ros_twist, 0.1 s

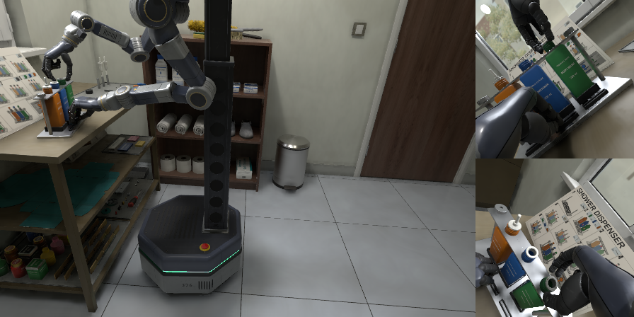R 511 -25 935, 1 1 -100, 82 57 2, 35, tips 15 22 124, 24 72 126, 6 72 125, -10 40 64, -21 39 58. L 438 51 790, 58 -2 -82, -82 2 -58, 0, tips 12 -48 121, 21 -48 125, 4 -53 127, -12 -47 121, -28 -49 110. Base. Camera -144 1173 1199, -5 -89 -45, -100 3 5

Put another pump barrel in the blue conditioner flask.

right_twist: {linear: {x: 0.008, y: -0.005, z: 0.015}, angular: {x: 0.00, y: 0.00, z: 0.00}}
right_gripper: {position: 0.035}
right_thumb: {thumb_x: 0.000, thumb_y: 0.000, thumb_z: 0.000}
right_index: {index_x: 0.000, index_y: 0.000, index_z: 0.000}
right_middle: {middle_x: 0.000, middle_y: 0.000, middle_z: 0.000}
right_ring: {ring_x: 0.000, ring_y: 0.000, ring_z: 0.000}
right_little: {little_x: 0.000, little_y: 0.000, little_z: 0.000}
left_twist: {linear: {x: 0.000, y: 0.000, z: 0.000}, angular: {x: 0.00, y: 0.00, z: 0.00}}
left_gripper: {position: 0.000}
left_thumb: {thumb_x: 0.000, thumb_y: 0.000, thumb_z: 0.000}
left_index: {index_x: 0.000, index_y: 0.000, index_z: 0.000}
left_middle: {middle_x: 0.000, middle_y: 0.000, middle_z: 0.000}
left_ring: {ring_x: 0.000, ring_y: 0.000, ring_z: 0.000}
left_little: {little_x: 0.000, little_y: 0.000, little_z: 0.000}
cmd_vel: {linear: {x: 0.000, y: 0.000}, angular: {z: 0.00}}
